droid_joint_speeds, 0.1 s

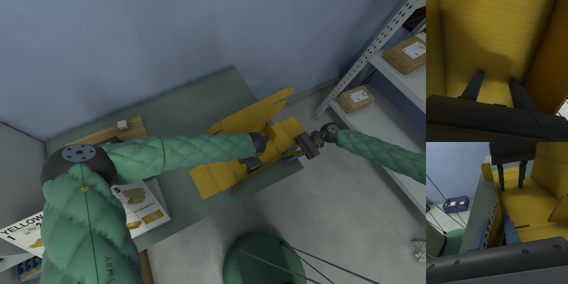R joints -5 46 -26 98 -64 61 -105, 517 -261 830, 2 94 -34, 100 2 9, 24. L joints 74 13 -122 97 66 -59 7, 575 -91 815, 0 1 -100, -100 -2 0, 50. Torso joints 915. Base. Camera 393 127 1655, 37 -14 -92, -43 -90 -3

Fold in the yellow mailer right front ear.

[-0.01, 0.01, 0.01, 0.02, 0.00, -0.01, 0.00, 0.80, 0.00, 0.00, 0.00, 0.02, -0.01, -0.01, 0.02, 0.54, -0.002, 0.000, 0.000, 0.00]
